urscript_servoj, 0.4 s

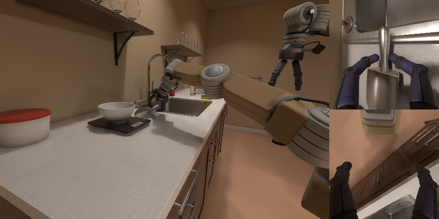R joints 168 -18 -129 59 26 96 168, 279 55 1095, 0 0 -100, 0 100 0, 126, tips 0 -74 146, 0 74 147. L joints 117 4 120 27 50 18 -94, 724 426 937, 68 14 -72, -49 -63 -59, 18, tips 0 17 145, 0 -17 146. Torso joints 312. Camera -121 669 1137, 91 -34 -23, -34 -94 3
servoj([2.9375, -0.3150, -2.2598, 1.0374, 0.4491, 1.6800, 2.9384]) # right
rq_move(0) # right
set_thumb([0.000, -0.074, 0.146]) # right
set_index([0.000, 0.074, 0.147]) # right
servoj([2.0382, 0.0773, 2.1030, 0.4781, 0.8760, 0.3164, -1.6335]) # left
rq_move(218) # left
set_thumb([0.000, 0.017, 0.145]) # left
set_index([0.000, -0.017, 0.146]) # left
set_torso([0.312])

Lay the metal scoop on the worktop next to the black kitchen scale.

servoj([2.9385, -0.3143, -2.2597, 1.0391, 0.4495, 1.6792, 2.9387]) # right
servoj([2.1301, -0.0166, 1.9932, 0.6672, 0.9636, 0.2231, -1.6427]) # left
rq_move(212) # left
set_thumb([0.000, 0.019, 0.145]) # left
set_index([0.000, -0.018, 0.146]) # left
